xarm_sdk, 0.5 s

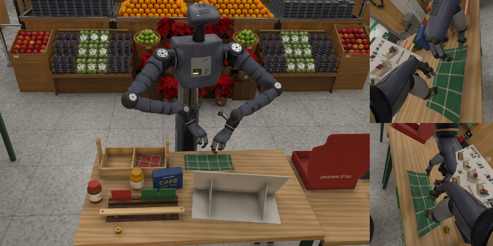R 384 -78 94, 8 1 -100, 81 58 7, 31, tips 15 24 124, 24 69 126, 7 69 125, -10 40 66, -21 39 60. L 458 4 93, 7 -5 -100, -42 90 -8, 31, tips 15 -24 124, 23 -70 125, 6 -70 125, -10 -41 66, -21 -39 59. Base. Camera 1767 -610 1231, -79 25 -56, 29 96 2
right.set_servo_cartesian([384.3, -77.8, 93.8, 175.8, 2.1, 125.3])
right.set_gripper_position(270)
right.move_thumb(15.1, 23.8, 124.3)
right.move_index(23.9, 69.3, 125.7)
right.move_middle(6.6, 69.4, 125.5)
right.move_ring(-9.8, 40.4, 66.2)
right.move_little(-21.0, 38.7, 59.8)
left.set_servo_cartesian([458.5, 4.0, 92.9, -175.6, 2.2, -154.8])
left.set_gripper_position(273)
left.move_thumb(14.9, -23.9, 124.1)
left.move_index(23.5, -69.8, 124.8)
left.move_middle(5.8, -69.7, 124.8)
left.move_ring(-9.7, -40.7, 65.5)
left.move_little(-21.5, -38.9, 59.2)
base.move(0.0, 0.0, 0.0)

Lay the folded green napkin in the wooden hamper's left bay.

right.set_servo_cartesian([392.8, -53.3, 101.9, 178.4, 1.5, 146.0])
right.move_thumb(15.6, 23.1, 124.1)
right.move_middle(6.6, 70.0, 125.4)
right.move_ring(-10.0, 40.3, 65.5)
right.move_little(-21.1, 39.1, 59.5)
left.set_servo_cartesian([475.3, -25.4, 98.9, -178.1, 1.5, -175.4])
left.set_gripper_position(275)
left.move_thumb(14.8, -23.9, 124.0)
left.move_index(24.3, -70.7, 125.2)
left.move_ring(-9.7, -40.7, 65.2)
left.move_little(-21.0, -38.9, 58.4)
